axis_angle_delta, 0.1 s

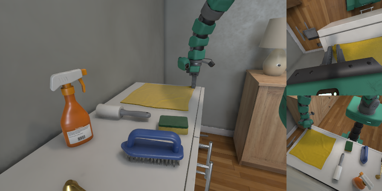R 414 -464 15, 1 0 -100, 2 100 0, 14. Camera 354 418 302, 37 -85 -37, -92 -38 -5

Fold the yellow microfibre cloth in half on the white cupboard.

position: 0.0 0.6 -0.4; gripper: 0.7
